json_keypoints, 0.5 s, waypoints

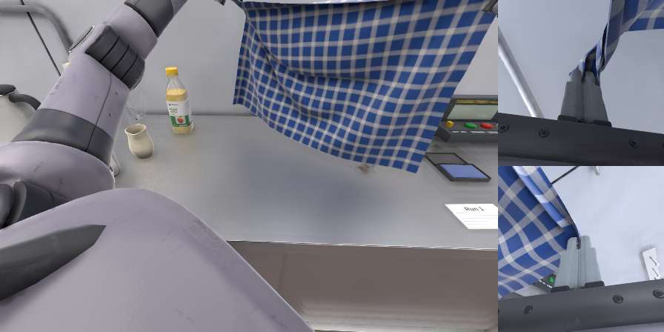R 704 115 446, 88 48 -3, 17 -27 95, 3. L 608 665 443, 78 57 -26, -44 21 -87, 3. Head 47 38. Camera 117 63 422, 54 58 -61, 73 -68 0
{"right": {"points": [598.7, 58.2, 448.9, 702.2, 118.2, 434.8, 706.2, 112.1, 456.4]}, "left": {"points": [513.8, 596.5, 474.1, 602.6, 667.1, 433.4, 612.7, 662.3, 453.4]}, "head": [0.822, 0.660]}

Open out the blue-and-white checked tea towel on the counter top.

{"right": {"points": [598.6, 58.0, 449.1, 702.0, 118.3, 433.9, 706.4, 111.5, 457.8]}, "left": {"points": [513.8, 596.4, 474.2, 602.0, 667.3, 432.4, 613.2, 661.9, 454.7]}}
